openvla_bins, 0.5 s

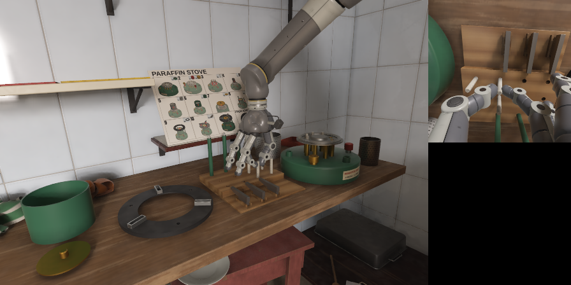R 147 62 794, 6 96 26, -87 17 -45, 5, tips 0 -15 175, 30 100 174, 0 13 177, -30 98 175. Base. Camera 355, -6 -97 -25

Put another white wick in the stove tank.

125 96 120 126 128 127 0 128 128 128 128 125 130 128 128 128 128 126 129 128 128 128
